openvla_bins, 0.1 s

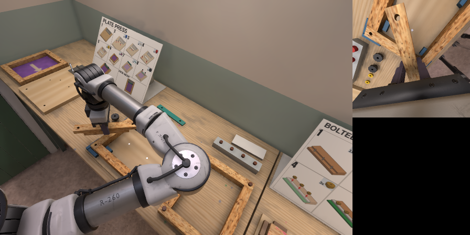R -258 38 665, -9 66 75, 16 75 -64, 29. Base. Camera 644, 8 -66 -74

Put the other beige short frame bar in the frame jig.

137 131 126 129 119 118 0 128 128 128
